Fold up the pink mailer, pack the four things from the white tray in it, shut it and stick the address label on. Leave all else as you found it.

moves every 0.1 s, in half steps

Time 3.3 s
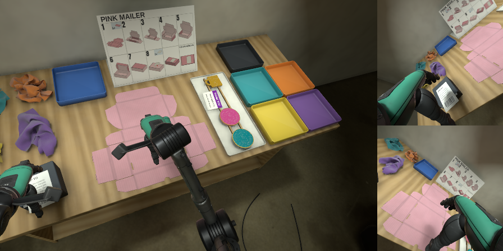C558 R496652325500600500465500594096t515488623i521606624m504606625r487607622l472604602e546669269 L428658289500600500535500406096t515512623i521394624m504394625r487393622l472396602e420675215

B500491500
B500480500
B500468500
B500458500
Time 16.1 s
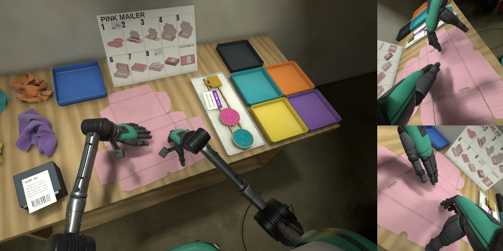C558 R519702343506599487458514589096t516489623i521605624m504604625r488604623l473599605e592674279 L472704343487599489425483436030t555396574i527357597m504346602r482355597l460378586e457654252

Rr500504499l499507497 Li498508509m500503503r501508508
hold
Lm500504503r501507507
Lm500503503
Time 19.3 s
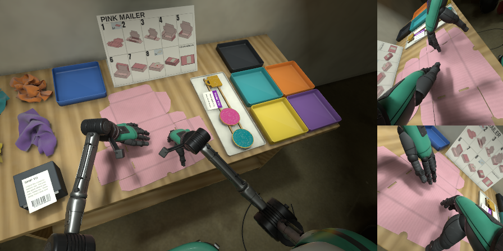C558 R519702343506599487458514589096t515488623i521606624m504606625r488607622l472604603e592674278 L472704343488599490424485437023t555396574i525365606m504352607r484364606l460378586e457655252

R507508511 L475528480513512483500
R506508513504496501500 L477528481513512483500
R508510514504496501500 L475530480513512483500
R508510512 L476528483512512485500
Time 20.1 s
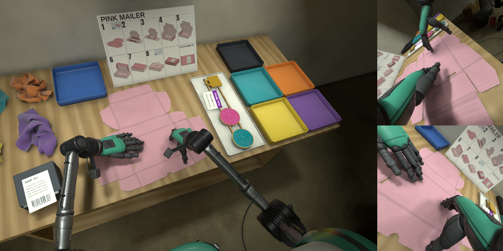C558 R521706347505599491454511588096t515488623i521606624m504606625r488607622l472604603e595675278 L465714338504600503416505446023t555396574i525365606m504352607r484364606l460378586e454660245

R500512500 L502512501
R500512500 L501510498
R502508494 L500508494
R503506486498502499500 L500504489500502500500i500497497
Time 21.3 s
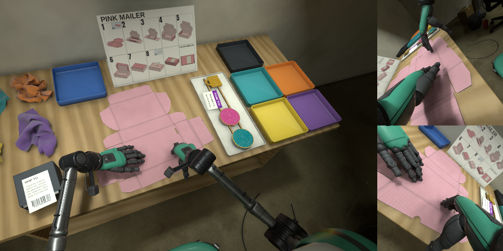C558 R523708331504600492459509591096t515488623i521606624m504607625r488607622l472604603e601679267 L468716324505600503413506450023t555396574i525365606m505352608r484363606l460378586e449665231

R507506445496504499500m500496501 L506502455497506501500
R509506448496506499500 L508502456497506501500m500503503
R508504450m500496501 L506504460497506501500m501502501
R507506453496504499500 L506504462m503499498
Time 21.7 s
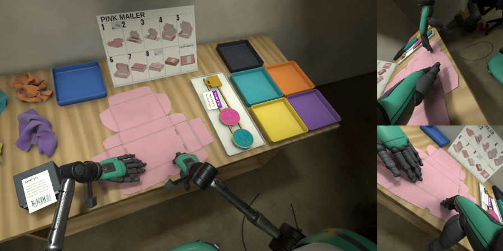C558 R524708320503600492462509592096t515488623i521606624m504607625r488607622l472604603e604681261 L469716316505600503412506453023t555396574i525365606m503352608r484364606l460378586e447667224

R506506460m500497501 L504502467499504502500m505497496
R505504468497504497500m500497502 L503502474499504502500m505499497r499501500
R505504476 L502502482i501502501m502500500
R502506482 L502500488m498502502r500502501
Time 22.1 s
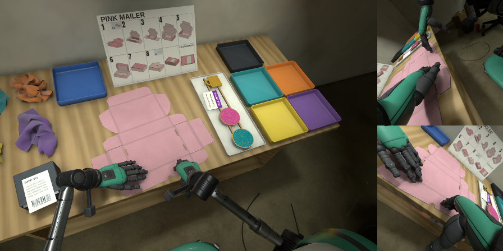C558 R525708314503600492464509593096t515488623i521606624m504608625r488607622l472604603e605682257 L470716310504600503411505455024t555396574i525364605m508350604r483364606l460378586e446668218

R504506489m501495501 L500500494i501503502
Li502503503m497501502r502501502
Li501503504m498501502r502502503
Rm500494501 Li501505505m497502503r503502503
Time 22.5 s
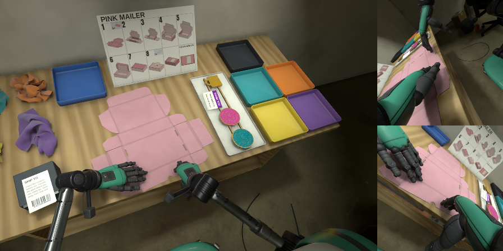C558 R525708313503600492464509593096t515488623i521606624m504608625r488607622l472604603e605682257 L470716310505600503411505455023t555396574i526365607m505351607r484364607l460378586e445668218

Li500504504m497503503r502501501
Rm500493501 Li499503502
Li499499499m500501500r500498497
Li499495495m501499498r499496495
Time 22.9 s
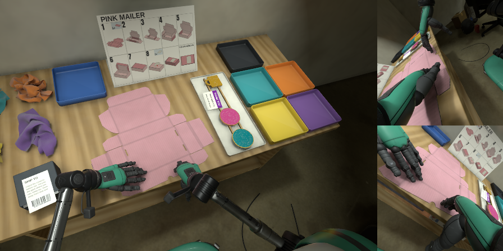C558 R525708313503600492464509593096t515488623i521606624m504607625r488607622l472604603e605682257 L470716310505600503411506455021t555396574i525367608m502353608r485365607l460378586e445668218

Lm503498496r498498497
Li500495495m504498497r499500500
Rm500494501 Li500495495m504499499r500502502
Li501495495m500501502
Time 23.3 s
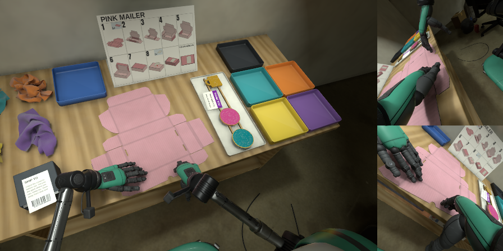C558 R525708313504600492464509593096t515488623i521606624m504607625r488607622l472604603e605682257 L470716309505600502411505455025t555396574i525363604m507350604r484363605l460378586e445668218

Rm501493501 Li501495495r500501502
Li501501501m497502503r500502503
Li500504504m496503504r499503503
Rm500495501 Lm494504504
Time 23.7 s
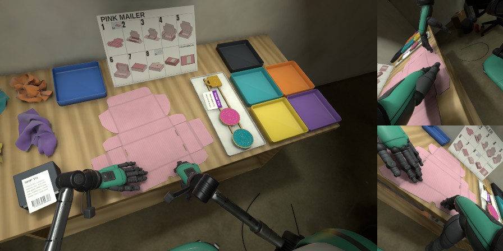C558 R525708313504600492464509593096t515488623i521606624m504605625r488607622l472604603e605682257 L470716309505600503411505455024t555396574i525362604m505351607r484364607l460378586e445668218

Lm495504504r499503502
Lr500501500
Li501495495m500503502r500500499
Lm502500499r501499498
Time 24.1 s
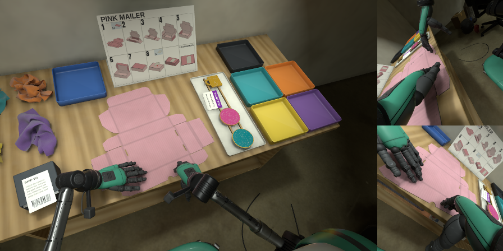C558 R525708313504600492464509593096t515488623i521606624m504605625r488607622l472604603e605682257 L470716309505600503410506456024t555396574i525362604m502352608r483365606l460378586e445668218

Rm500496501 Lm504498497r501498498
Rm500496502 Li500502502m506499498r501499500
Rm500497502 Li499504504m506500500r500500501
L500500500m504502502
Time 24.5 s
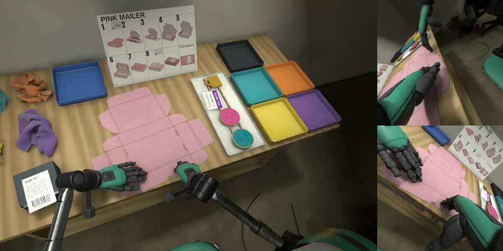C558 R525708313504600492464509593096t515488623i521606624m504605626r488607622l472604603e605682257 L470716309504600503411505455024t555396574i525363605m508351605r484363605l460378586e445668218

Li499502502m500503504r499502502
Lm495504505r499503502
Li500502501m491504505r499503502
Rm500498500 Li500501500m489505504
Li500501500m489505503r500501501
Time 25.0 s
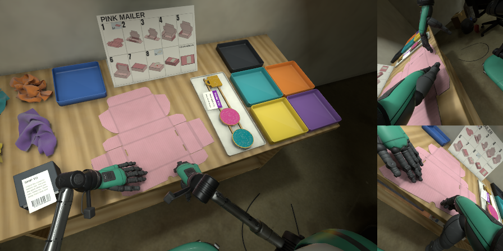C558 R525708313503600492464509593096t515488623i521606624m504605626r488607622l472604603e605682257 L470716309505600503411506456022t555396574i525365606m501353609r483365607l460378586e445668218

Lm494502500r501500500
Lm500501500r501499500
Rm500498501 Lm507500499r502498499
Li500500501m512500499r502498499
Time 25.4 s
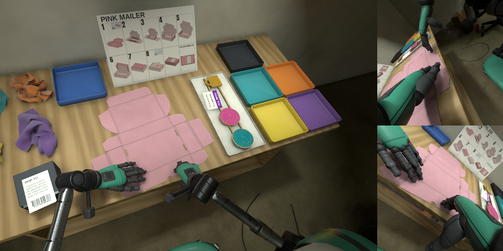C558 R525708313504600492464509593096t515488623i521606624m504606625r488607622l472604603e605682257 L470716309505600503411505455023t555396574i525365606m501352607r484363606l460378586e445668218

Li500503504m512499500r502498499
Li500504504m512502503r500500499
Rm500499500 Lm505505506r499500499
Li500503502m497504505r498500499
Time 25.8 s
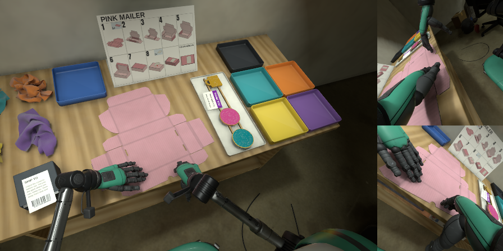C558 R525708313504600492464509593096t515488623i521606624m504606625r488607622l472604603e605682257 L470716310505600503411506455022t555396574i525366607m513353608r485362605l460378586e445668218

Li500499499m488503503r499501501
Rm500499501 Li500497496m488502502
Lm488499497
Li500499498m488498495
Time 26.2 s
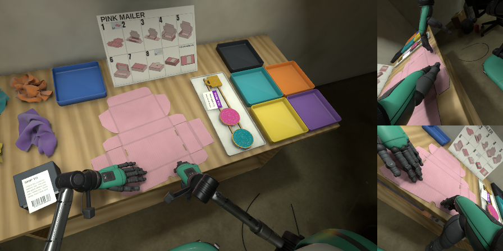C558 R525708313504600492464509593096t515488623i521606624m504606625r488607622l472604603e605682257 L470716309505600503411505456024t555396574i525364604m500352607r484363606l460378586e445668218

Li500500501m492497495
Li500502502m500499498
Li500502502m507501502r499502501
Li500502502m509502503
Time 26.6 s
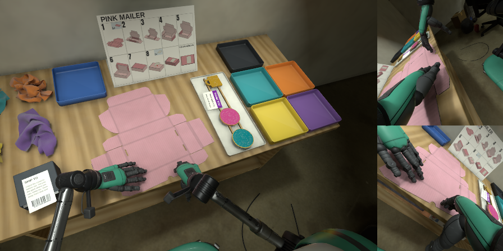C558 R525708313504600492464509593096t515488623i521606624m504606625r488607622l472604603e605682257 L470716309504600503411505455024t555396574i525364605m500351605r484364606l460378586e445668218

R502496505 L497490501497498501500i500502502m506501503r498502501
R505478515 L490472503497492503500i500503503m503501502r498502501
R509470533498498499500m499500500 L483464505494484504500i500502502r500501501
R514480550498496499500m500501499 L477472504492476505500i500499500r501499500
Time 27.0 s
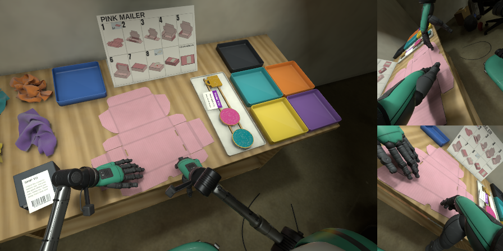C558 R527704317504599491463510592096t515488623i521606624m504605626r488607622l472604603e605681259 L467711310502600500414502449022t555396574i525367608m504352607r483365607l460378586e444667218

R519492565496494499500e502488541 L475482504492472505500
R519496569 L473484505491470507500i500499499r501499499
R519494569498496499500 L473486505491472507500i500497498
R517494568498496499500 L472486507491472507500
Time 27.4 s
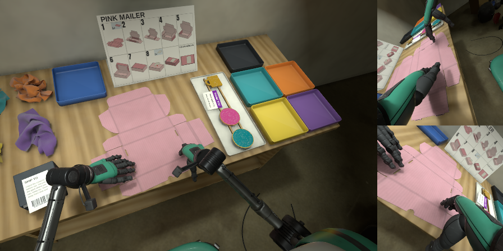C558 R530703331505599488460513591096t515488623i521606624m504606625r488607622l472604603e604679267 L461708311498600494427494432023t555396574i525365607m504352607r484364606l460378586e442666217

R517494568498494499500 L473488505491472507500i500499498
R517496568498494499500 L473488505489470507500i500501500
R519496569500496500500 L473488505489470507500i500500501
R519494569500496500500 L472488507491472507500
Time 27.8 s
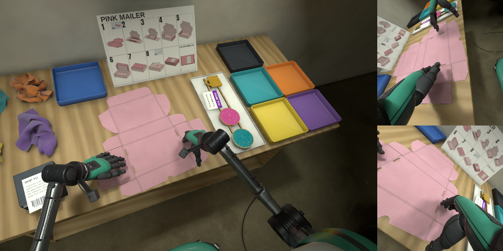C558 R534702345506599487457514589096t515488623i521606624m504606625r488607622l472604603e603675275 L456705312496599485443486419023t555396574i525365606m504352607r484364606l460378586e441664218

R517494568500496500500 L472488507491472507500
R517496568498494499500 L473488505491472507500
R517496568498494499500 L473486505491472507500
R519494569 L473486505490472509500
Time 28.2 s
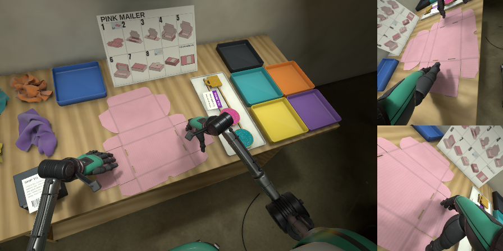C558 R538702359508599486453516587096t515488623i521606624m504606625r488607622l472604603e601671283 L450703312495597478461478411023t555396574i525365606m504352607r484364606l460378586e440663219

R518494566500496500500 L473486505490472509500
R518494566500494500500 L472486507491472507500
R513502564500496500500 L472494511492474505500
R502516558500498500500 L471508521493480506500
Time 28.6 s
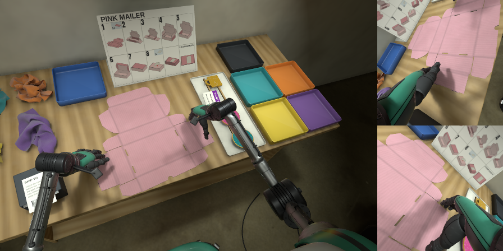C558 R541702373508598485451517585096t515488623i521606624m504606625r488607622l472604603e597665291 L444701314495595471480470407023t555396574i525365606m504352607r484364606l460378586e440661223

R496524541 L477520521496488505500
R497522520 L489522513499494502500
R500520506 L497520503
R501518498 L501518498
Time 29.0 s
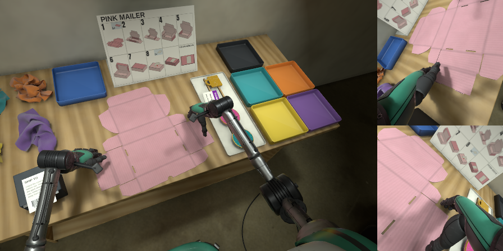C558 R540706377508598485451517585096t515488623i521606624m504606625r488607622l472604603e594662294 L441706316495595469484469406023t555396574i525365606m504352607r484364606l460378586e441661226

R502514494 L504514495
R507508488 L507506488
R511502483 L508500484
R512500479 L509498482
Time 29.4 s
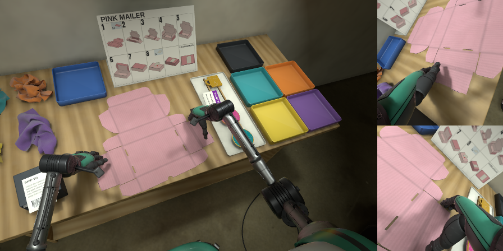C558 R541708374508599485451517585096t515488623i521606624m504607625r488607622l472604603e596664292 L443707314495595470484469406023t555396574i525365606m504352607r484364606l460378586e441662224

R512500474 L509500482
R512500473 L509500482
R514500467 L509500480
R518500462 L509500476
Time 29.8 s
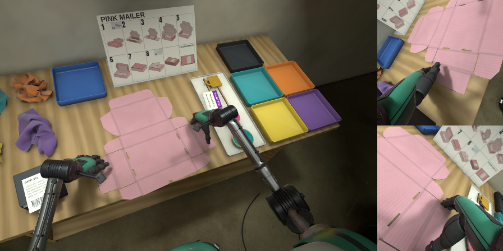C558 R544708368508599486451516585096t515488623i521606624m504607625r488607622l472604603e600667288 L445707310495595470484469406023t555396574i525365606m504352607r484364606l460378586e440663220

R520502456m500500501 L510500472
R520500456 L513500471m501501501
R519500454m500499501 L512498473
R521502454 L510500472m502502502
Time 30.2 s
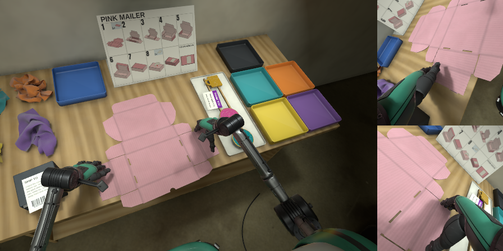C558 R548707359508599486451516586096t515488623i521606624m504608625r488607622l472604603e607671281 L447707305495595470484470406023t555396574i525365606m504352607r484364606l460378586e439664214

R518502456m500497500 L512500473
R520502456 L513500471m501502502
R518502458 L512500473m499501501
R519504460m500498501 L512500474
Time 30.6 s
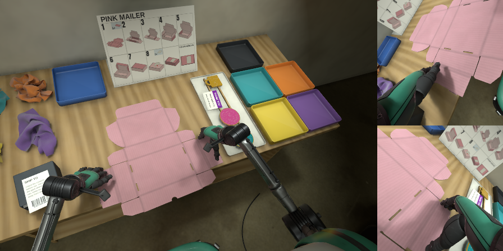C558 R552707351508599486451516586096t515488623i521606624m504606625r488607622l472604603e613673275 L449707299495595470484470406023t555396574i525365606m505352608r484364606l460378586e438664209

R515504465 L509500480m498500500
R513502471 L507500481m498500500
R511502476 L506500485
R509504482 L504502489
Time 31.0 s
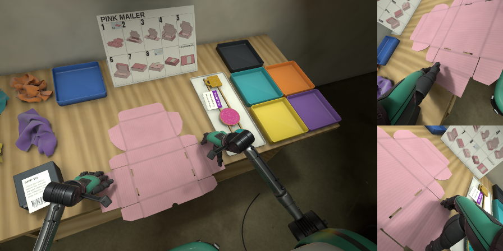C558 R554707345508599486451516586096t515488623i521606624m504607625r488607622l472604603e617674270 L451707295495595470484470406023t555396574i525365606m503351607r484364606l460378586e438664205

R507504488 L503500492m502501500
R505504491 Lm503502501
L501500498m504502502
Rm500497500
hold
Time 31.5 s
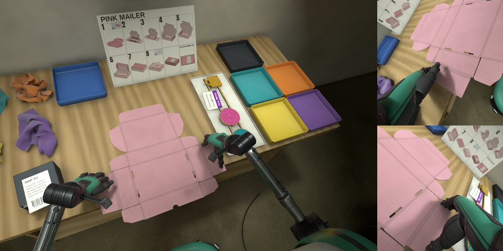C558 R555707344508599486451516586096t515488623i521606624m504607625r488607622l472604603e619674269 L451707295495595470484469406023t555396574i525365606m505352607r484364606l460378586e438664204

R501502498m500496500 Lm500500501
Rm500496501 Lm499500501
R500502500 Lm498500500
Lm497501500
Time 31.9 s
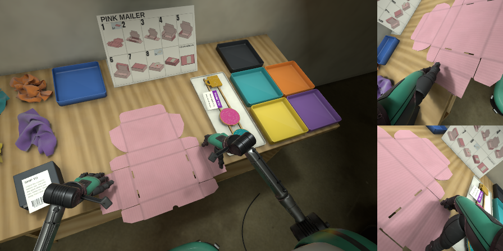C558 R555707343508599486451516585096t515488623i521606624m504605625r488607622l472604603e619674269 L451707295495595470484470406023t555396574i525365606m505351607r484364606l460378586e438664204

Rm500498501
hold
Rm501499501 Lm500501500
Lm502501501
Rm501500500 Lm504501501
Lm505501501
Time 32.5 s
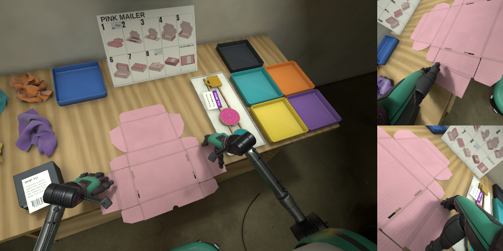C558 R555707343508599486451516586096t515488623i521606624m504605625r488607622l472604603e619674269 L451707295495595470484469406023t555396574i525365606m505352607r484364606l460378586e438664204

Lm505500501
Rm500501500 Lm503501502
Rm500501501 Lm500501502
Lm497501501
Lm494501501
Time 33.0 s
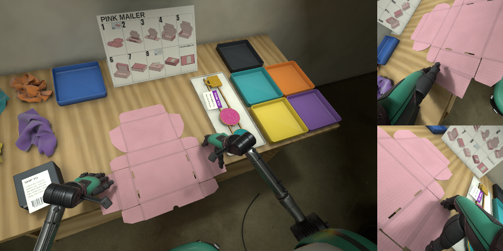C558 R555707343508599486451516586096t515488623i521606624m504605626r488607622l472604603e619674269 L451707295495595470484469406023t555396574i525365606m506352608r484364606l460378586e438664204

Rm500501500 Lm493500499
L500500500m494498497
Rm500502500 Lm500500499
Lm504500500
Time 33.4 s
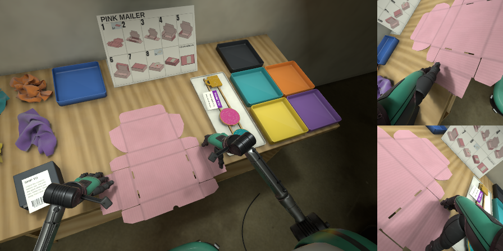C558 R555707343508599486451516586096t515488623i521606624m504605626r488607622l472604603e619674269 L451707294495595470484469406023t555396574i525365606m500352607r484364606l460378586e438664204

hold
hold
Lm501500500
Rm501503499
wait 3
R495478490501496503500t500509502i500497501m500498500r500497500l500498501 L505484504501506498500
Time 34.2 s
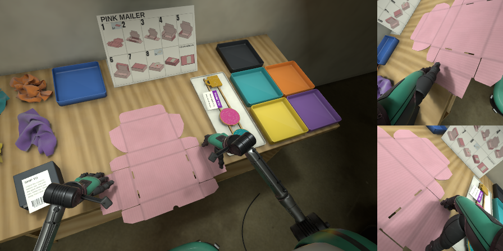C558 R555707343508599486451516586096t515488623i521606624m504606625r488607622l472604603e619674269 L451707294495595470484469406023t555396574i525365606m504352607r484364606l460378586e438664204

R489456477508494507500t500515501i500492501m500491500r500492500l500494503 L511472510503514497500
R484458458517490513500t500517501i500489501m500487500r500488500l500490505 L518478515508522495500
R479478441524488517500t500512500i500487500m500487500r500489500l500489504 L524496517509528493500
R476492432525486520500i500488500m500488500r500488500l500495502 L525508518509530493500
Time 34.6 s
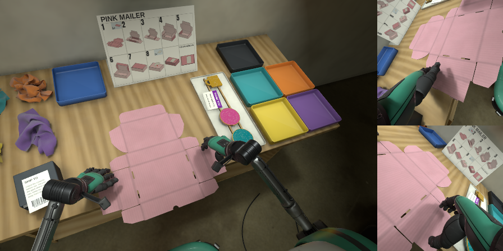C558 R552701336501600497445503583073t515505624i521594625m504594625r488595622l472592608e624675261 L455704297494596474470474408023t555396574i525365606m504352607r484364606l460378586e437663206

R476494433527486520500t500506500i500498500m500498500r500494500 L525510520511530493500
R475496435527486520500t501518499i500494500m500496500r500495500l500498500 L525510520512530492500
R475498435527486520500t500501500i500499500m500499500 L525510520510530491500
R477498434526486522500t500506500i500493500m500495500 L525510520509530493500
